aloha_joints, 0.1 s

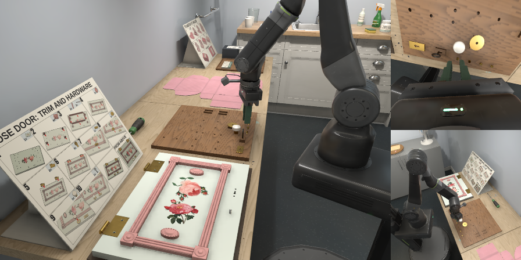R joints -8 30 116 1 34 -32, 399 -19 65, 0 1 -100, 63 -78 -1, 18. Torso joints 501. Base. Camera -24 922 545, 51 -73 -46, -82 -57 0
[-0.134, 0.524, 2.018, 0.013, 0.598, -0.556, 0.16, 0.501, 0.000, 0.000, 0.000]

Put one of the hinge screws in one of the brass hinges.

[-0.112, 0.591, 2.041, 0.008, 0.506, -0.595, 0.16, 0.501, 0.000, 0.000, 0.000]
